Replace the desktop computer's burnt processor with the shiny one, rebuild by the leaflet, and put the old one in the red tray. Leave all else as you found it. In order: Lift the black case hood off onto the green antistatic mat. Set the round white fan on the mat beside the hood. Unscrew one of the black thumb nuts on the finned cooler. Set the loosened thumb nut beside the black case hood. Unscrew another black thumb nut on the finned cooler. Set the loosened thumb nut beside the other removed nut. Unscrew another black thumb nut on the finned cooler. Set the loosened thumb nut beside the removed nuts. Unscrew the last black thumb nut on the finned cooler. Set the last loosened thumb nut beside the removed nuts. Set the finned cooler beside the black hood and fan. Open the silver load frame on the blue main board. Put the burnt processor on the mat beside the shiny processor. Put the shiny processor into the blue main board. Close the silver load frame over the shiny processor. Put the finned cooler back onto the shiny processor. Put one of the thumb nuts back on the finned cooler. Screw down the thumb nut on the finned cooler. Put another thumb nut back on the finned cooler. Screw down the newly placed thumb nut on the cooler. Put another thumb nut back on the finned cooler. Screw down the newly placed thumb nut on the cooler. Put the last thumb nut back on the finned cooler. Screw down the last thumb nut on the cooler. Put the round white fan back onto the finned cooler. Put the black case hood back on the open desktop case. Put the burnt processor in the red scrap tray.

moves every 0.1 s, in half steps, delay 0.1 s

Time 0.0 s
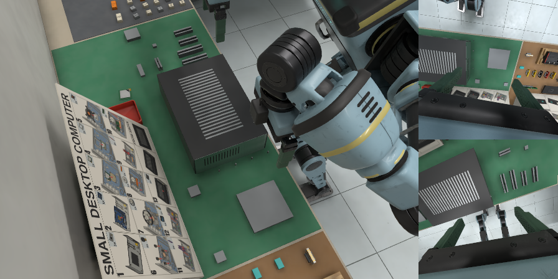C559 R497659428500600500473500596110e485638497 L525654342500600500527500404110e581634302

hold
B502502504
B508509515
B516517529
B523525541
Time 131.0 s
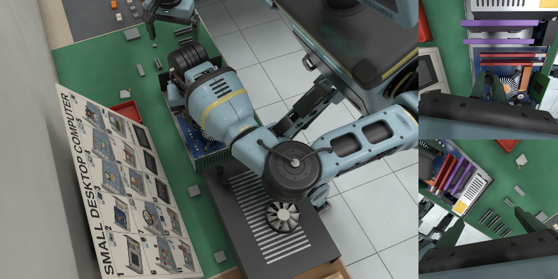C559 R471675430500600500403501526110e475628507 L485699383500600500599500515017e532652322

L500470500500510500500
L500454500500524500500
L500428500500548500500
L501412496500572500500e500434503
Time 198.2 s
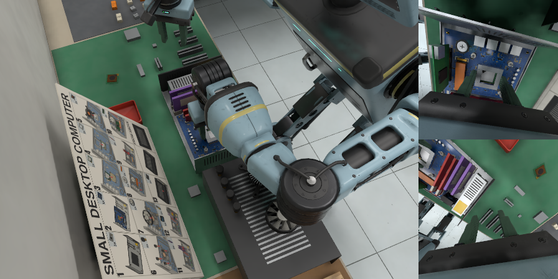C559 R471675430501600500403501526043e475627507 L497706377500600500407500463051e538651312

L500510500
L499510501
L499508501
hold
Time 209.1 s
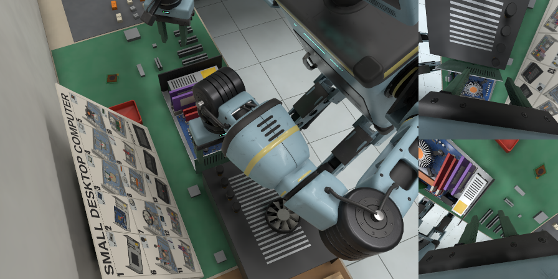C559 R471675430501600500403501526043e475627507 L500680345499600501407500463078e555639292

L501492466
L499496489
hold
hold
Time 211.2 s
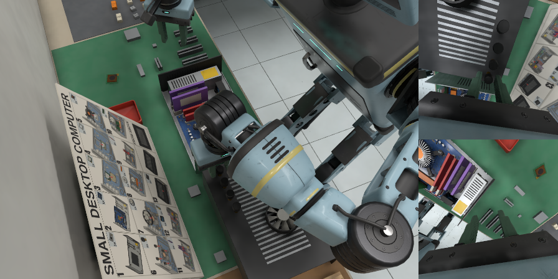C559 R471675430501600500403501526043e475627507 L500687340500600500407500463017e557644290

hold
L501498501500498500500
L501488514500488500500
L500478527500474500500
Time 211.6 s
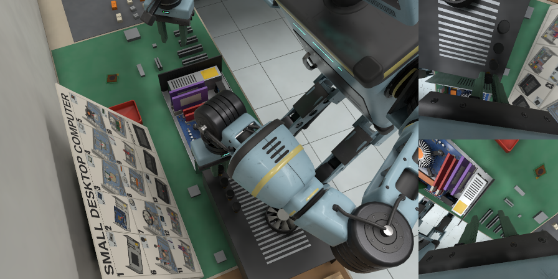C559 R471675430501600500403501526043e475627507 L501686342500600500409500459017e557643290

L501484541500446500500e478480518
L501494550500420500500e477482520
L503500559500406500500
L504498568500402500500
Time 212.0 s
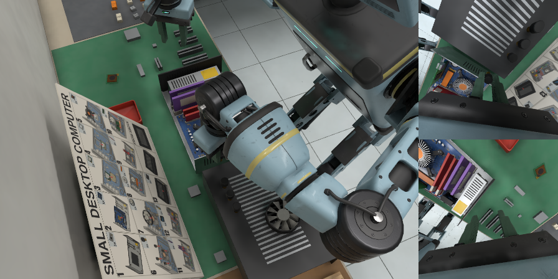C559 R471675430501600500403501526043e475627507 L501684350500600500434500425017e553641293

L504500571500402500500
L502500572501402499500e465486539
L504500573503402500500
L502498572500402500500
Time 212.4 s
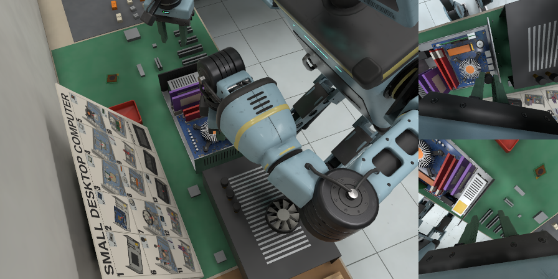C559 R471675430501600500403501526043e475627507 L502684367500600500509500400017e544638303

L501500574500402500500
L501502571500402500500
L502506561501402501500e475484542
L503512551501402501500
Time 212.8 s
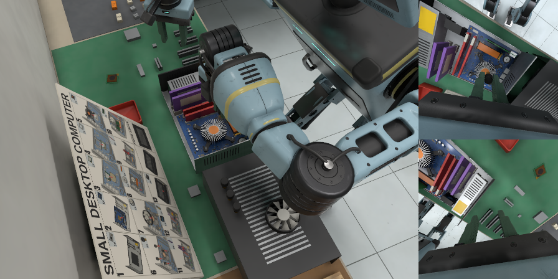C559 R471675430501600500403501526043e475627507 L502685382500600500573499432017e537635314

L501532541500406500500
L500552535500412500500
L500552521500436500500
L502540507501462501500
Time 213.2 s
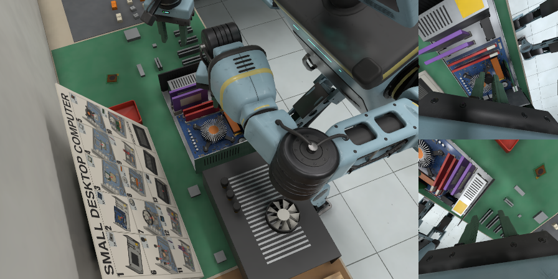C559 R471675430501600500403501526043e475627507 L502694390501600500599499486017e534638319

L503522500501484501500
hold
hold
hold
L499502499
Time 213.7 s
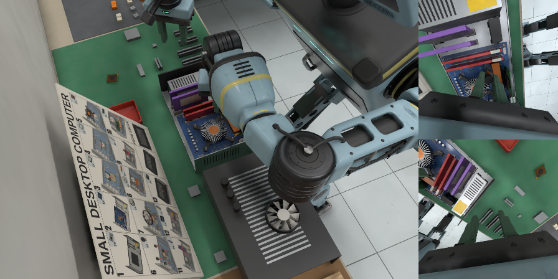C559 R471675430501600500403501526043e475627507 L502697390500600500600500493017e534640319

L497506500
L497510500
L499510501
L500508500
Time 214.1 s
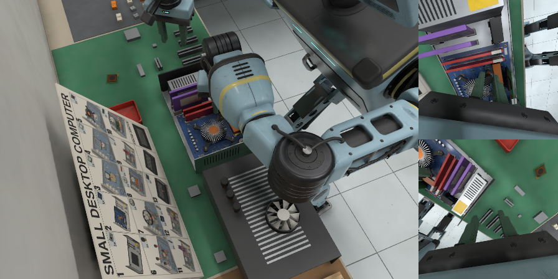C559 R471675430501600500403501526043e475627507 L502698390500600500600500493017e533641319

L501508499
L501510499
hold
hold
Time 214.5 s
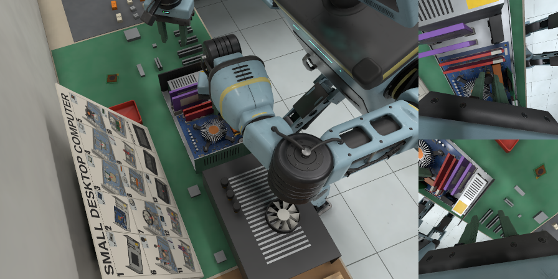C559 R471675430501600500403501526043e475627507 L502699389500600500600500493017e533641319

L499500501500516500500
L499500501500536500500e499492504
L499500501500572500500
L500500500500602500500
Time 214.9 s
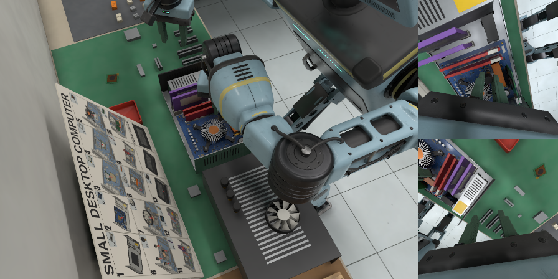C559 R471675430501600500403501526043e475627507 L502699389500600500597500474017e533641319

L500500500500618500500
L500500500500620500500e499504501
L500500500500620500500
L500500500500622500500
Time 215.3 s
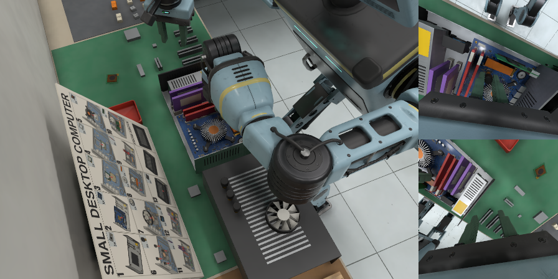C559 R471675430501600500403501526043e475627507 L502699389500600500534500406017e533642319

L500500500500620500500e500502500
L500500500500616500500
L500500500500614500500
L500500500500614500500e500500500
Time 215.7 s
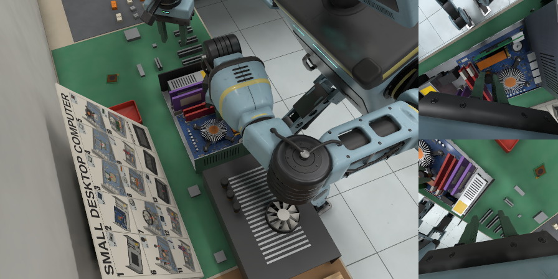C559 R471675430501600500403501526043e475627507 L502699389500600500449500414017e533643319

L500500500500614500500
L500500500500614500500
L500500500500616500500e500504500
L500500500500616500500
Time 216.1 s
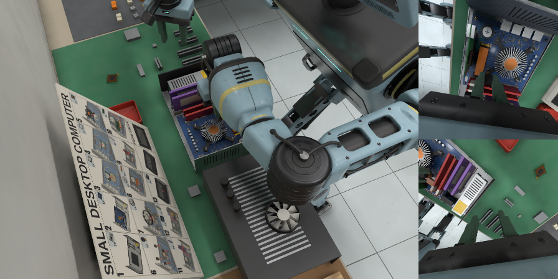C559 R471675430501600500403501526043e475627507 L502699389500600500402500480017e533644319

L500500500500616500500e500500500
L500500500500614500500
L500500500500614500500
L500500500500614500500e500500500
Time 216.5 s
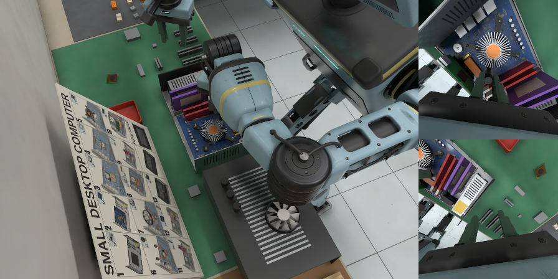C559 R471675430501600500403501526043e475627507 L502700389500600500421500561017e533645319

L500500500500616500500
L500500500500616500500
L500500500500614500500e500500500
L500500500500614500500
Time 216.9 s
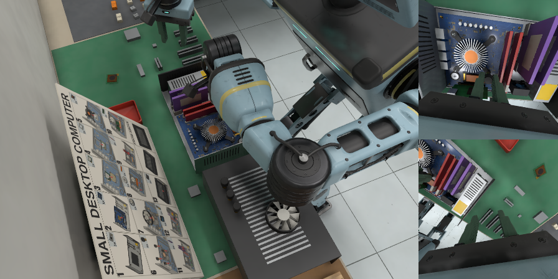C559 R471675430501600500403501526043e475627507 L502700389500600500494500600017e533645319

L500500500500614500500
L500500500500614500500e500498500
L499500501500604500500
L499500501500564500500
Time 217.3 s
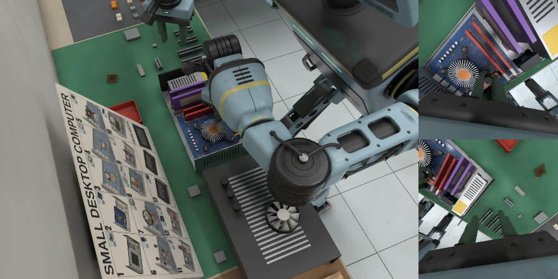C559 R471675430501600500403501526043e475627507 L502700389500600500569500573017e533645319

hold
hold
L500500500500498500514
L500500500500484500506
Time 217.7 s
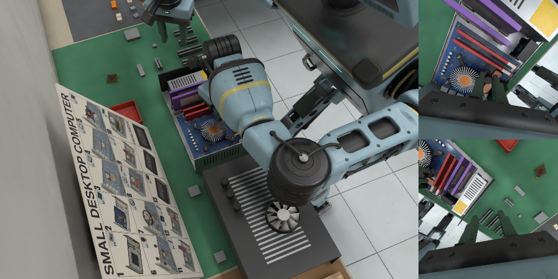C559 R471675430501600500403501526043e475627507 L502700389500600500575500566018e533645319

L500500500500464500500
L500500500500430500500
L500500500500402500500e500496500
L500500500500388500500
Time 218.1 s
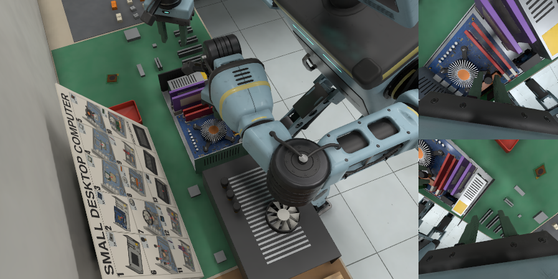C559 R471675430501600500403501526043e475627507 L502700389500600500546500589023e533645319

L500500500500384500500
L500500500500386500500e500496500
L500500500500386500500
L500500500500384500500
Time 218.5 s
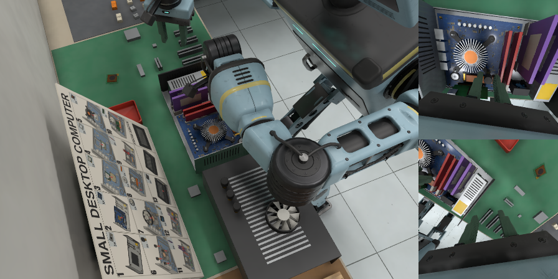C559 R471675430501600500403501526043e475627507 L502699389500600500464500593023e533645319

L500500500500384500500e500496500
L499500499500386500500
L499500499500386500500
L500500500500384500500e500498500
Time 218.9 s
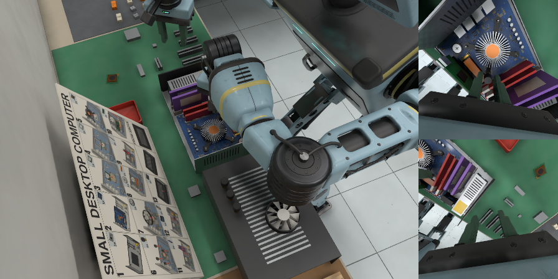C559 R471675430501600500403501526043e475627507 L502700389500600500403500525023e533644319

L500500500500384500500
L500500500500386500500e499492504
L500500500500386500500
L500500500500386500500
